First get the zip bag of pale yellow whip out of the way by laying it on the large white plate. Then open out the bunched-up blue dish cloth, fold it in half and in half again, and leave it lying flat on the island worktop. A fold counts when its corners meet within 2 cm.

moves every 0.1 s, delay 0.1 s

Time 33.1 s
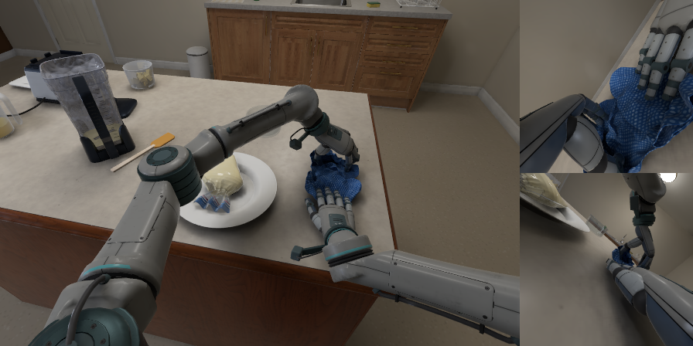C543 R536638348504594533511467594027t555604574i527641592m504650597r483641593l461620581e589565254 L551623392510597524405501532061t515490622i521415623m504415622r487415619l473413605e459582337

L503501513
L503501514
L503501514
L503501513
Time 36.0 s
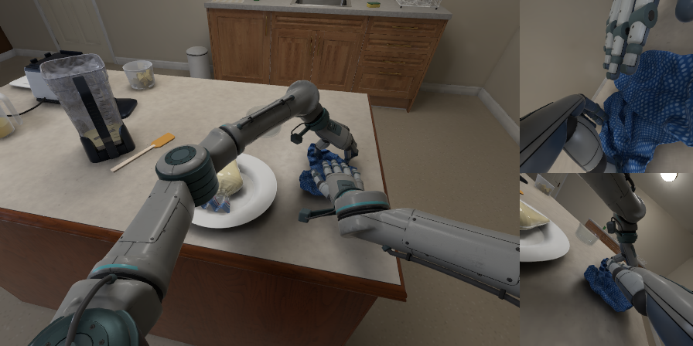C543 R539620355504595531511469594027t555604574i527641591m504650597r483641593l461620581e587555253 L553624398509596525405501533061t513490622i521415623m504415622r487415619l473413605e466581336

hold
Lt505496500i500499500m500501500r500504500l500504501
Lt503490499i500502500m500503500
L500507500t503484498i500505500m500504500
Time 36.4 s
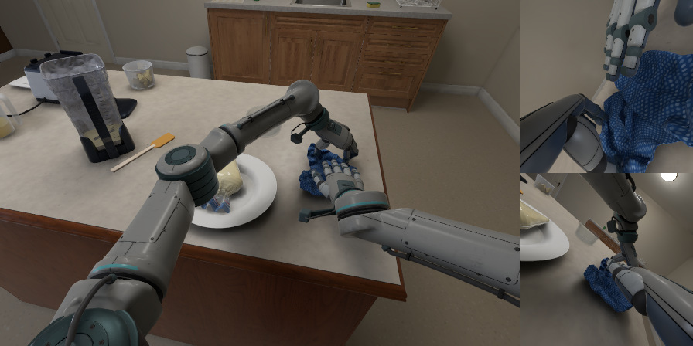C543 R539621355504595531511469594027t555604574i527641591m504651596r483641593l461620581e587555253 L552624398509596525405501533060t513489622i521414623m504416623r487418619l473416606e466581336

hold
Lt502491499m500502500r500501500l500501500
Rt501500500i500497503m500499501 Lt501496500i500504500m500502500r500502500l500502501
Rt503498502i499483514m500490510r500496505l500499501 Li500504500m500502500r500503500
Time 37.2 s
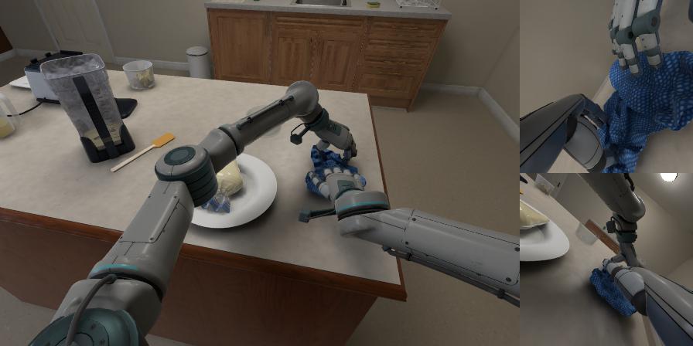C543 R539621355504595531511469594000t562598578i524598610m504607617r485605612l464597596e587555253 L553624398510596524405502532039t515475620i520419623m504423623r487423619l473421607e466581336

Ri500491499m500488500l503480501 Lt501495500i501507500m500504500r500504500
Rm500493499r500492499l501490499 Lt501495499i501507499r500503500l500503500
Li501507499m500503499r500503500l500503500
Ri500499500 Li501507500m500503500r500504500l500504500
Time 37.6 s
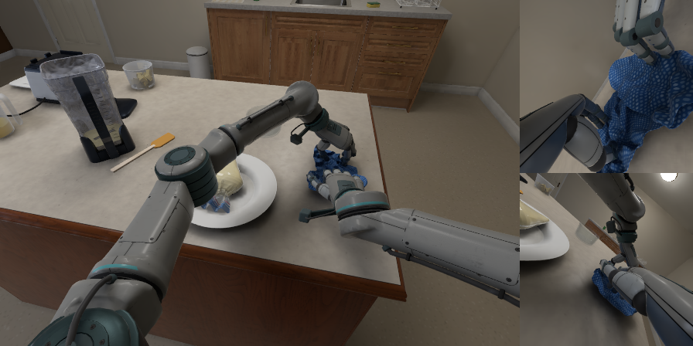C543 R539621355504595531511469594000t564596580i524589609m504594617r486588611l467577596e587555253 L553624397511596524405503532030t515469620i520422623m504427622r487427619l473426607e466581336

Lt500501501
Lt500503501i501505500r500503500l500503500
Lr500502500
Lt500502501m500501500r500502500l500503500
R502501504 Lt500503501
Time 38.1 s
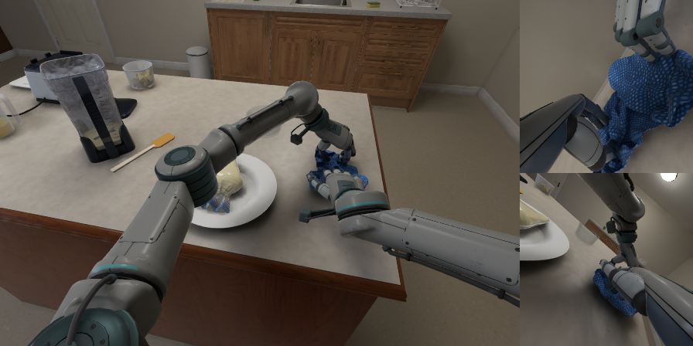C543 R539621355504595531511469594000t564596580i524589609m504593616r486587611l467576596e587555253 L553624397511596524405503532029t515470620i521423623m504429622r487431619l473430607e466582336

R507500514501499500500
R513501525501498500500 Lt500504501
R517501531502497500500 Li500503500
R517501532502497500500 Lm500499500
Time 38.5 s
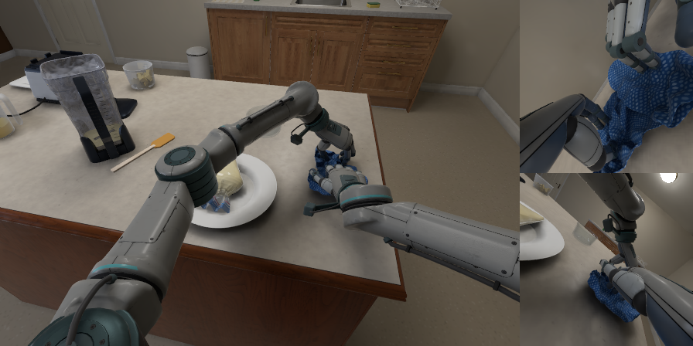C543 R543621362503595532509468594000t564596580i524589609m504593616r486587611l467576596e586558255 L553624397511596524405503532029t515471620i521423623m504430622r487432619l473431607e466581336

R515502530502498500500
R512505526502498500500
R508510518501499500500 Lt500503501
R504513511
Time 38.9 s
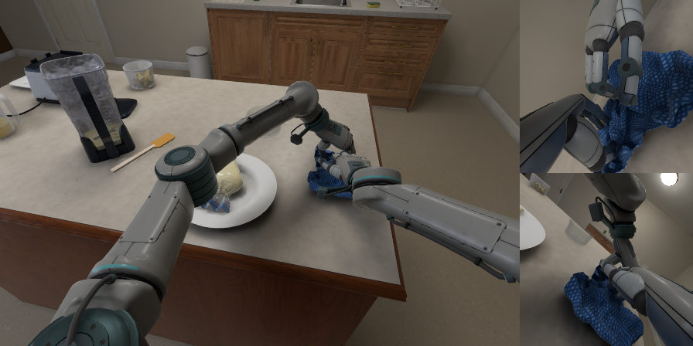C543 R549622374502594534506466594000t564596580i524589609m504593616r486587611l467576596e582562259 L553624397511596524405503532030t515471620i520423623m504429622r487432619l473431607e466581336

R501514505
R500514501
R498511496e505508498
R497506493
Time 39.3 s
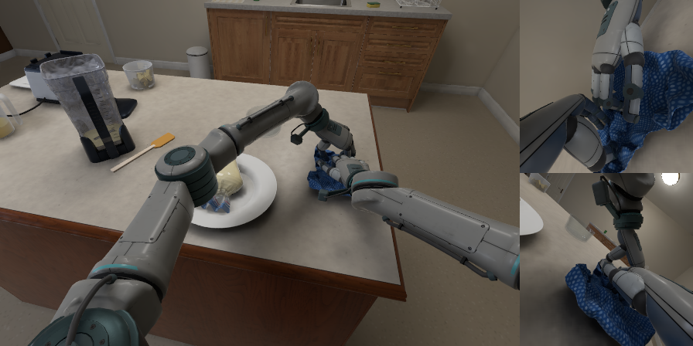C543 R549628375502594534506466594000t564596580i524589609m504593616r486587611l467576596e582565260 L553624397511596524405503532031t515471621i520423623m504429622r487432619l473431607e466581336

R497502491 Lt500504501
R497500490
R496500489
R496500490
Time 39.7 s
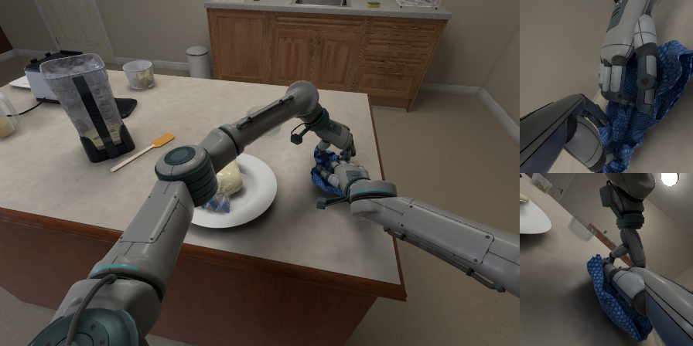C543 R548628371502594535506465594000t564596580i524589609m504593616r486587611l467576596e585564258 L553624397511596524405502532031t515472621i520423623m504429622r487432619l473431607e466581336

hold
hold
R500501501
hold
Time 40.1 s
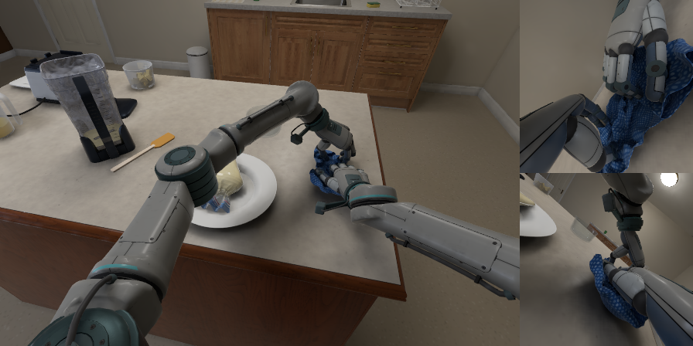C543 R547628368502594534506465594000t564596580i524589609m504593616r486587611l467576596e586564257 L553624397511596524405502532031t515472621i520424623m504429622r487432619l473431607e466581336

R500500503498500499500
R501497509493501497500
R501495514488502494500
R500497513485502493500
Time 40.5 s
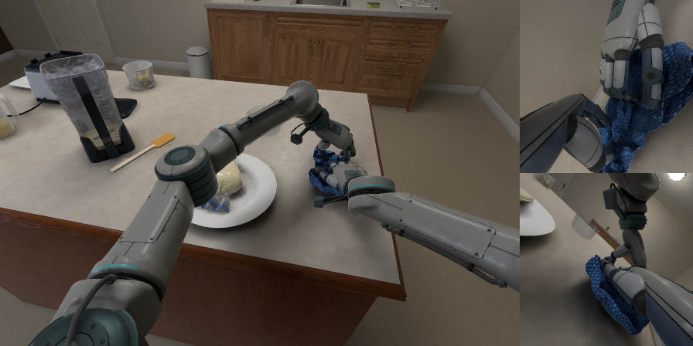C543 R548627371507597525506474596000t564596580i524589609m504593616r486587611l467576596e579560261 L553624397511596524405502532031t514472621i520424623m504429622r487432619l473431607e466581336

R499501508486501493500
R499502500490501495500
R498502494495501498500
R497502492
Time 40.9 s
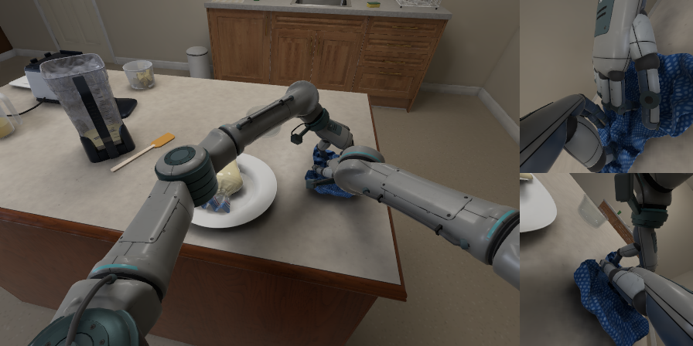C543 R547627371514598510507489599000t564596580i524589609m504594616r486587611l467576596e573560264 L553624397511596524405502532031t514472621i520423623m504429622r487432619l473431607e466581336

R498502491499500500500m501499500
R497502491
R497502491m501498500
R497501491
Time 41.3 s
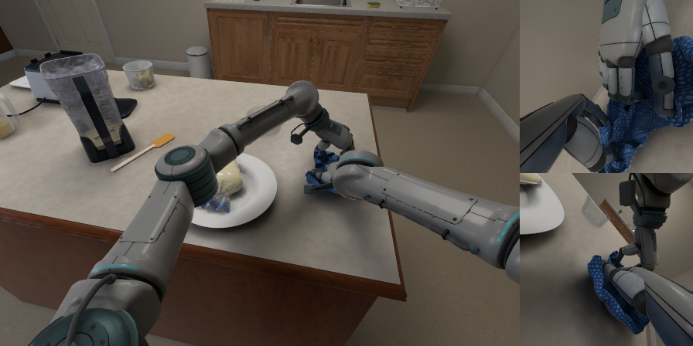C543 R546627367514598510507489599000t564596580i524589609m505594616r486587611l467576596e574556263 L553624397511596524405502532031t514472621i520423623m504429622r487432619l473431607e466581336

R497501491m500497500e505496496
R497501491e505497496
R497501492e504496496
R498501496m500497500e502498498
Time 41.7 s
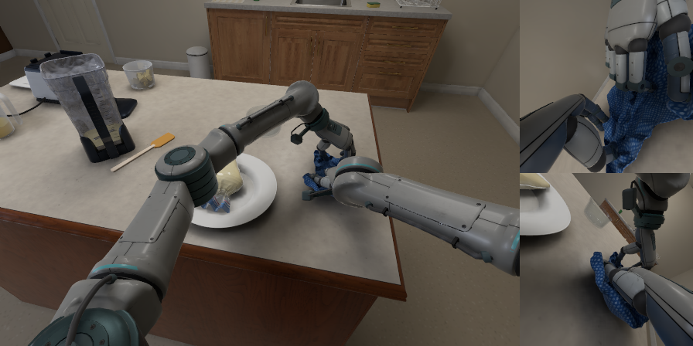C543 R545626362514598510507489599000t564596580i524589609m505593616r486587611l467576596e576554261 L553624397511596524405502532031t514472621i520423623m504429622r487432619l473431607e466581336

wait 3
Rm500499500
hold
R499501502m500500499
hold
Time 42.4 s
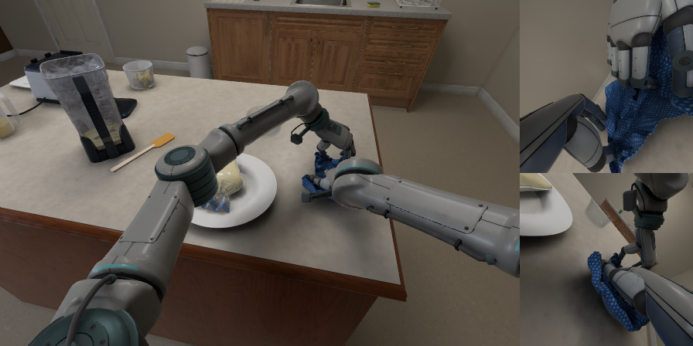C543 R544626362514599510507489599000t564596580i524589609m505591616r486587611l467576596e576554261 L553624397511596524405502532031t514472621i520424623m504429622r487432619l473431607e466581336

Rm500501500
hold
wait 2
L499497502l500499500
L499489500499500501500t501505501i501502500m500498500r500497500l500497500
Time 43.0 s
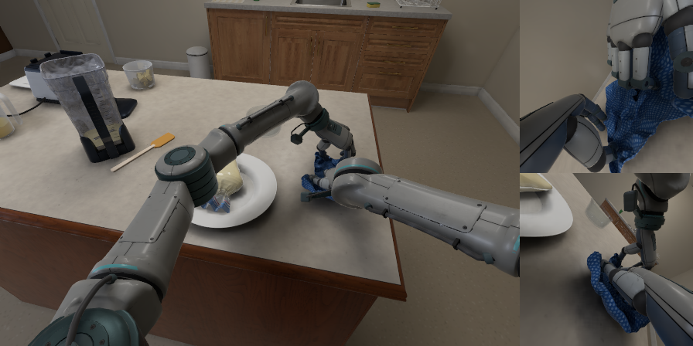C543 R544626362514599510507489599000t564596580i524589609m505593616r486587611l467576596e576554261 L553624397510596524405502532032t514473621i520424623m504429622r487432619l473431607e466581336

L500485493497498501500t500505501m500497500r500494500l500493500
L499488486495496502500t500505501i500499500m500496501r500493500l500493500
L499493481493495502500l500496500e490499501
L499499480492495502500m500499500l500498500e490503501
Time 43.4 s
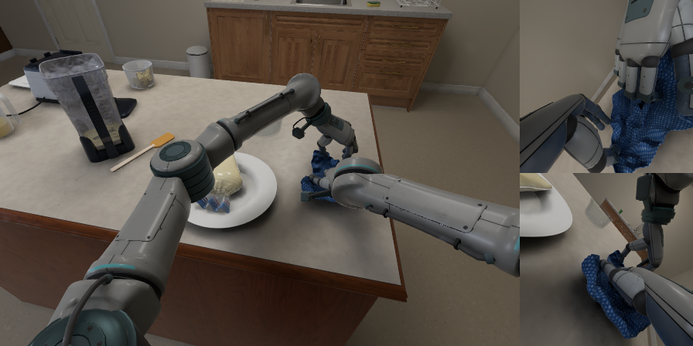C543 R544626362514599510507489599000t564596580i524589609m505593616r486587611l467576596e576554260 L552618393507598519404501528039t515479622i521425623m504426623r487426619l473424607e463579336

L500507483493496502500e491502500
L500512487495497502500e494503500
Rm500500501 L500516492497498501500
L500516498
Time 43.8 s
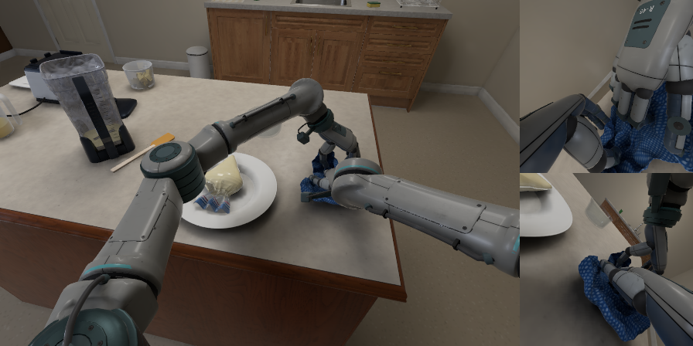C543 R544627362514599510507489599000t564596580i524589609m505592616r486587611l467576596e576554260 L552622386503599511403501523040t515480622i521425623m504425623r487425619l473423607e459581336

L500511500
hold
hold
L500508502t502500500
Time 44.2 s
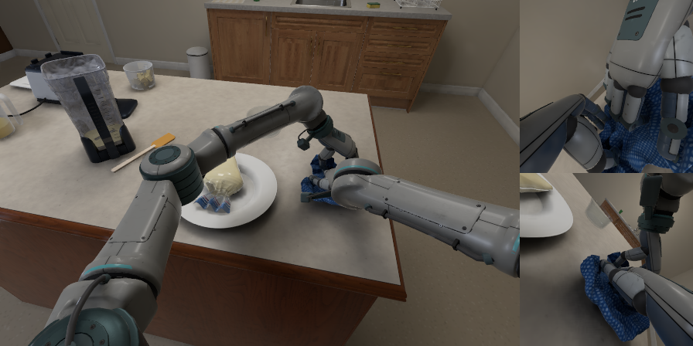C543 R544627362514598510507489599000t564596580i524589609m505593616r486587611l467576596e576554261 L552624386503599511402501522040t513480622i521425623m504425623r487425619l473423607e460581337

Rm500500499 Lt503500500
hold
R500500500499500501500 Li501501500
R499497496499500505500
R497495492498501507500 Lt503500501
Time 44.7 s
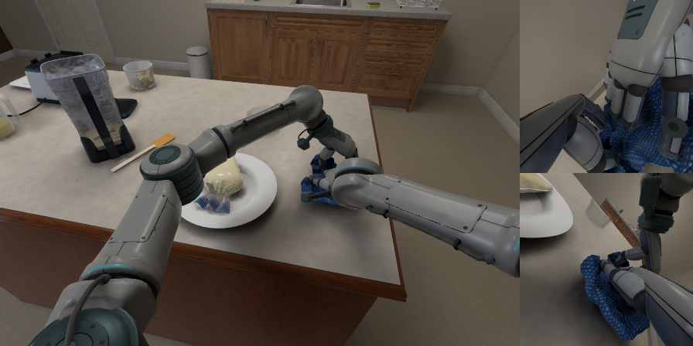C543 R544626361511599509507490599000t564596580i524589609m505593616r486587611l467576596e578554260 L552624386503599511402501522040t514480621i521425623m504425623r487425619l473423607e460581337

R497494490498501507500
R496496490498501507500
R496497490499501506500
R496499489499501504500 Lt504500501
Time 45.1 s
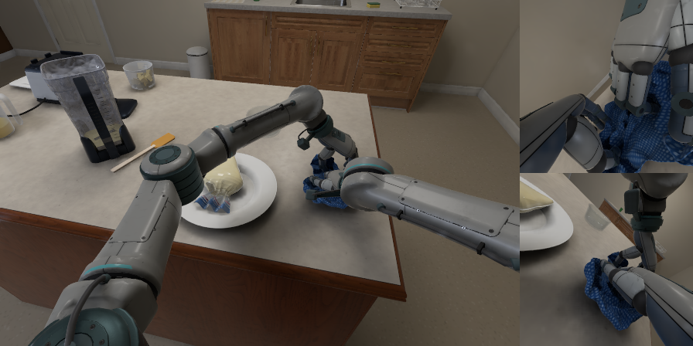C543 R541624356502600507509493599000t564596580i524589609m505593616r486587611l467576596e581552256 L552624386503599511402501522040t514480622i522425623m504425623r487425619l473423607e460581337

R496499488499501503500e507498493 Li499500500
R496500488499501503500
R497499489499501504500
R497499491499501503500
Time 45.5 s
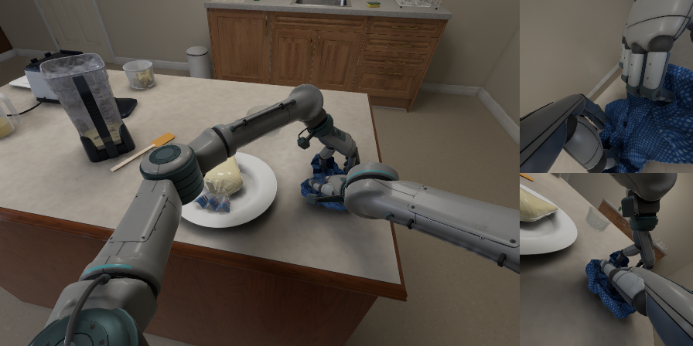C543 R539623350497600506511494599000t564596580i524589609m505593616r486587611l467576596e584550253 L552623386503599511402501522040t514480622i521425623m504425623r487425619l473423607e460581337

Lt504500501
hold
hold
hold
Lt505500501
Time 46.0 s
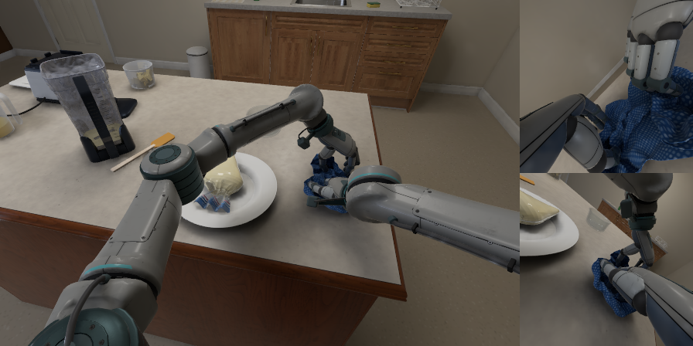C543 R539622349496600506512495599000t564596580i524589609m505593616r486587611l467576596e584549253 L552623386503599511402501522040t514480622i521425623m504425623r487425619l473423607e460581337

hold
R500497502499500500500 Li501501500
R500487504496501499500
R499479505494502497500 Lt505500500
R498478505494502497500 Lt505500500
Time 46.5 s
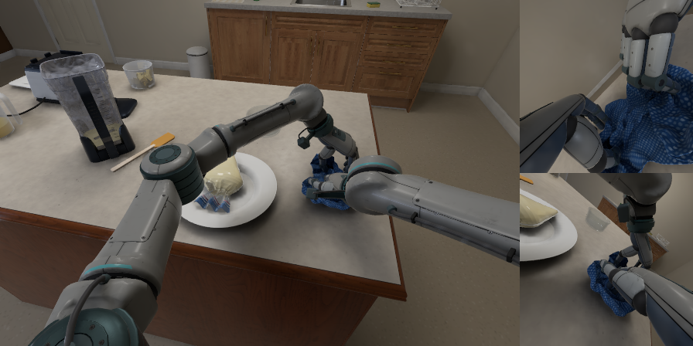C543 R538617350498600501513499599000t564596580i524589609m505593616r486587611l467576596e582547253 L552623386503599511402501522040t515480622i522425623m504425623r487425619l473423607e460581337

R498483504495502498500
hold
R501499502
Li499500500
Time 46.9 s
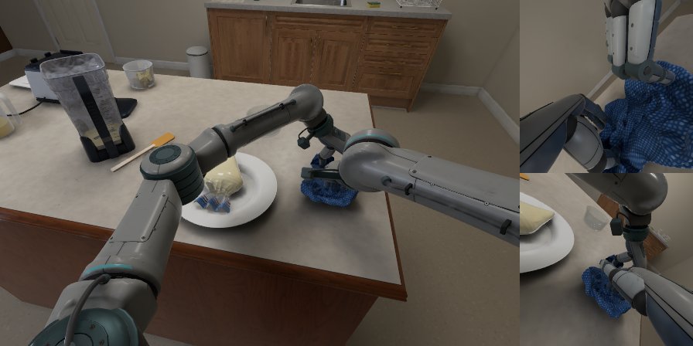C543 R538613350500600497515503599000t564596580i524589609m505593616r486587611l467576596e579545254 L552623386503599511403501522040t515480622i522425623m504425623r487425619l473423607e460581337

hold
Rt501499501i500500501
Rt509485509i499504505m500501502r500501501 Li500499500
Rt509456528i499509509m500505504r501503504l501502502
Rt488428540i498512508m499508506r501511508l502512505
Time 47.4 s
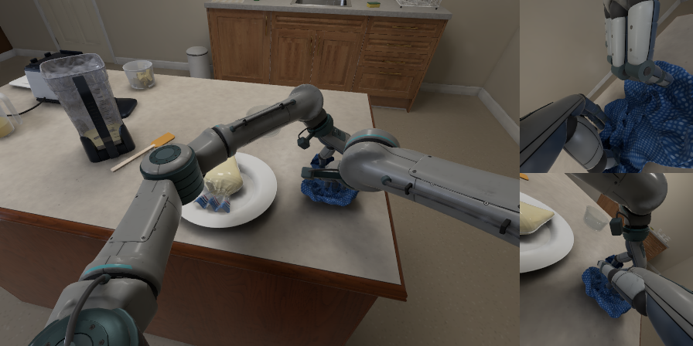C543 R538613350500600497515503599000t572580591i523593615m505595618r486588612l467577596e579545254 L552624386503599511403501522040t515480622i521425623m504425623r487425619l473423607e460581337

Rt448413532i498510504m499507505r501518506l503524502
Rt444436516r501512504l503522499
Rt463465501m500505501r501504502l503513497
Rt487485497l502503499
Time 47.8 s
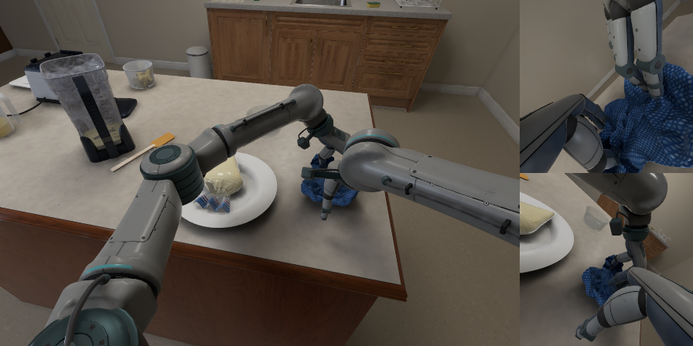C543 R538613350500600497515503599092t521496624i521603619m504603622r488604620l470601598e579545254 L552624386503599511403501522040t515480622i521425623m504425623r487425619l473423607e460581337

Rt493494498r500502500 Lt506501501
R501500502t496507499i500492503m500488501r500492499l501493504
R502500506501501501500t497511499i500490503m500487500r500490499l501492505e502505502
R502501510502503502500m500488500
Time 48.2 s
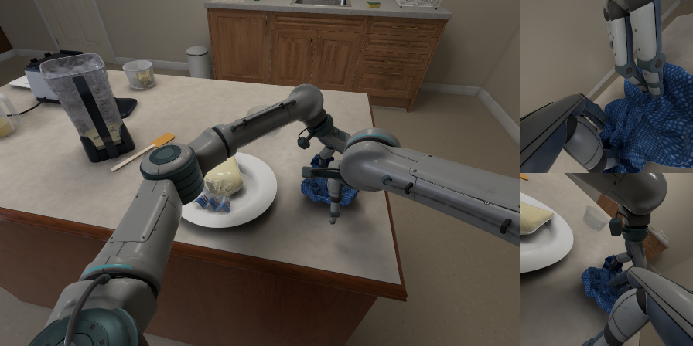C543 R538613351499600497516503599083t515498623i521597621m504596623r488597620l472596601e579546255 L552624386503599511403501522040t515480622i521425623m504425623r487425619l473423607e460581337

R503501512502503503500t500509500i500490502m500489500r500490499l500494503
R503501512502503503500t500511500i500490501m500488500r500488500l500491503 Li501500499
R503501511502503502500t500510500i500489501m500488500r500488500l500490503
R503501511502503502500t500508500i500487500m500490500r500488500l501491503
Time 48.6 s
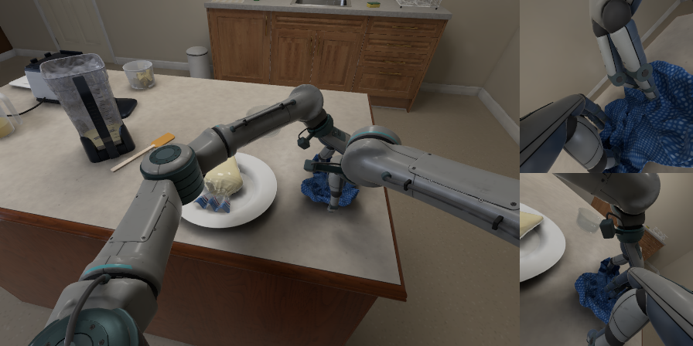C543 R539613356495600501521500598058t515510622i521585623m504582623r488583619l472586605e579548256 L552624386503599511403501522040t515480622i521425622m504425623r487425619l473423607e460581337

R502501512502502503500t500506500i500495500m500495500r500495500l501494502 Lt505501501
R503501512502502503500t500506500i500496500m500497500r500495500l500494501 Li499500501
R503501511502503502500t500506500i500497500
R503501511502503502500t500502499i500494500m500496499
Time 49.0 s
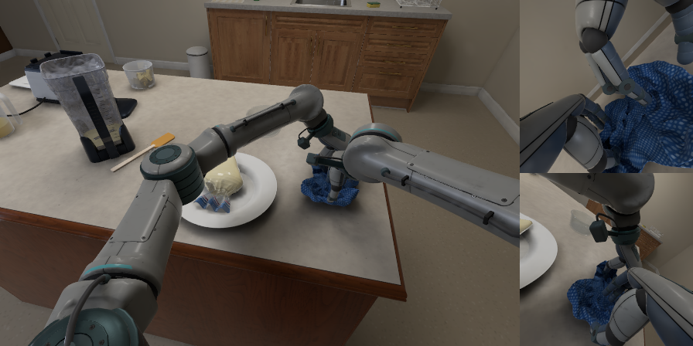C543 R540613361491600504524498597044t515518622i521577623m504576623r488576619l472578607e577550258 L552624386503599511403501522040t515480622i521425623m504425623r487425619l473423607e460581337

R502501511503503502500t500497500i500498500m500499500
R503501511502503502500t500500499i500498500m500499500
R503503511502502502500t501515497i500493499m500497499
R502505510t500503500i500499500m500499500
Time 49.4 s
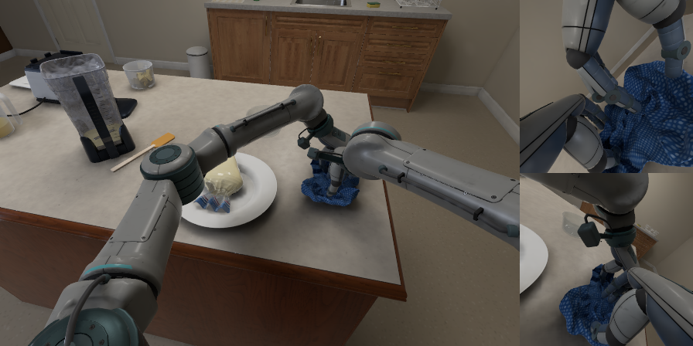C543 R541613365488599508528496596038t515521621i521572623m504574623r488575619l472577607e576551260 L552624386503599511403501522040t515480622i521425623m504425623r487425619l473423607e460581337

R502507507i500503500m500501500l501498501e500509504
R502508506500501500500
R502508505l501499500 Li501500500
R501509504m500501500l500501500
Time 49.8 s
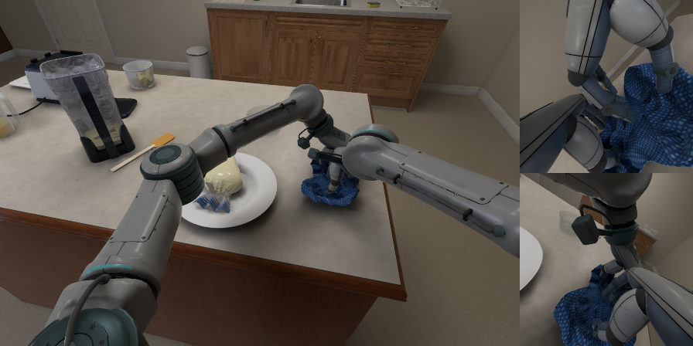C543 R542616368488599508529496596040t515520622i521575623m504574623r488575619l473576607e575555261 L552624386503599511403501522040t515480622i521425623m504425623r487425619l473423607e460581337

R501509503
R501509502
R501510501
R500510501
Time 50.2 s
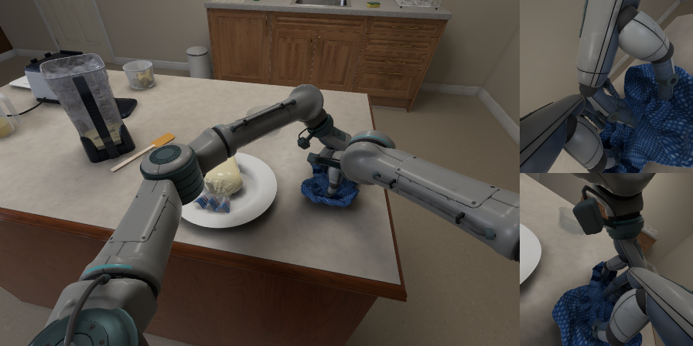C543 R542620368488599508529495596040t515520622i521575623m504575623r488575619l473577607e575556262 L552624386503599511403501522040t515480622i522425623m504425623r487425619l473423607e460581337

R500510501 Li499500500
R500508501
R500505501
hold
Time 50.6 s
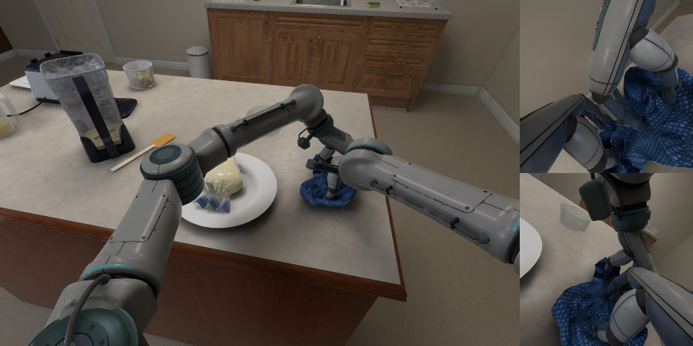C543 R542623368488599508529495596040t515520622i521575623m504575623r488575619l473577607e575557262 L552624386503599511403501522040t515480622i521425623m504425623r487425619l473423607e460581337

hold
hold
R501501501496499501500t500505500i500496500m500496500r500495500l500495500
R501501501493499502500
R500501501495499502500t500505500i500496500m500496500r500495500l500494500
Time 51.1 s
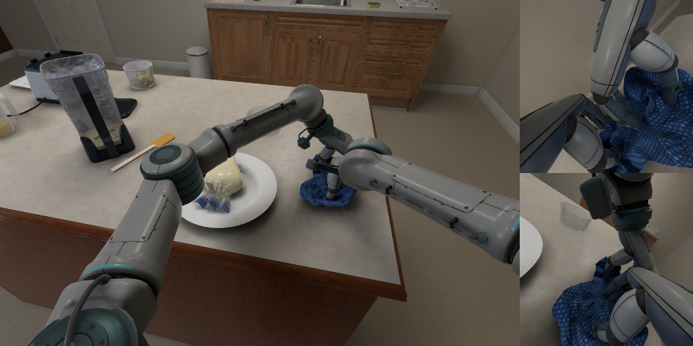C543 R542623368487599505528499596036t515522622i521573623m504573623r488573619l473574608e574558263 L552624386503599511403501522040t515480622i521425623m504425623r487425619l473423607e460581337

R500501500t500504500i500496500m500496500r500495500l500493500
R500501499t500504500i500496500m500496500r500495500l500493500
R500501499t500504500i500495500m500496500r500495500l500494500 Li501501500
R500501499t500504500i500495500m500495500r500495500l500496500
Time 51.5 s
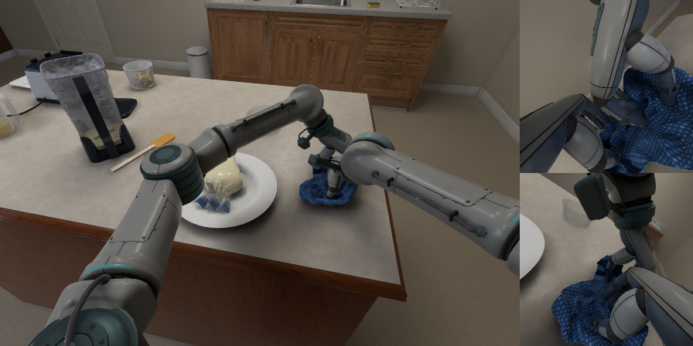C543 R542623367486599502528502596027t515527622i521568623m504569623r488567619l472566607e574558263 L552624386503599511403501522040t515480622i521425623m504425623r487425619l473423607e460581337

R500501499t500505500i500495500m500495500r500495500l500497500
R500501499t500505500i500495499m500495500r500495500l500497500
R500501499t500505500i500495499m500495500r500495500l500497500
R500501499t500505500i500496499m500495500r500495500l500497500
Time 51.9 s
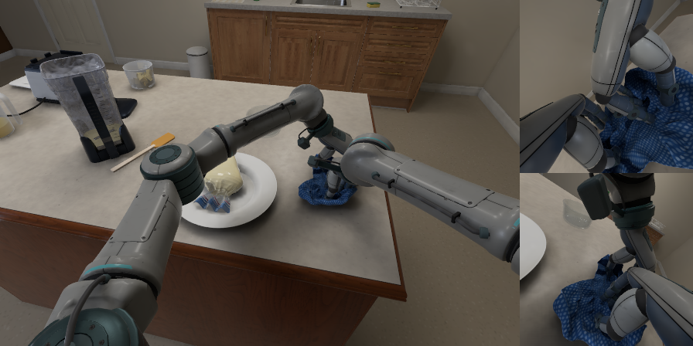C543 R541623366486599502528502596016t515532622i521562623m504563623r488560620l472562608e575558263 L552624386503599511403501522040t515480622i522426623m504425623r487425619l473423607e460581337

Rt500505500i500499500m500495500r500495500l500497500 Li499499499
R500501499t500505500m500495500r500495500l500497500
Rt500505500m500495500r500495500l500497500
R500501500t500506500i500498500m500494500r500494500l500497500
